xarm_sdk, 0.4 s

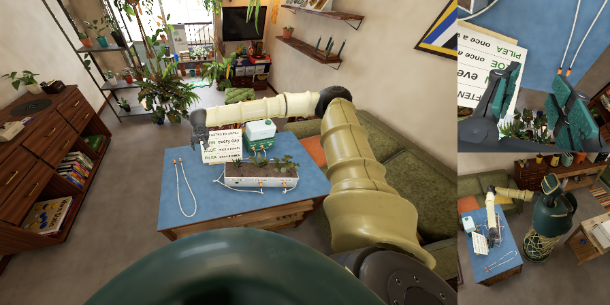R 730 22 267, 34 12 -93, -3 99 12, 46. Base. Head -11 48. Camera 128 -16 847, 66 -13 -74, -20 -98 0
arm.set_servo_cartesian([729.7, 21.9, 266.5, 172.8, 19.7, 179.4])
arm.set_gripper_position(348)
base.move(0.0, 0.0, 0.0)
head.move(-11.5, 47.8)

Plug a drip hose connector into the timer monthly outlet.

arm.set_servo_cartesian([783.4, 95.5, 233.1, 172.2, 21.3, 182.4])
head.move(-11.6, 47.7)
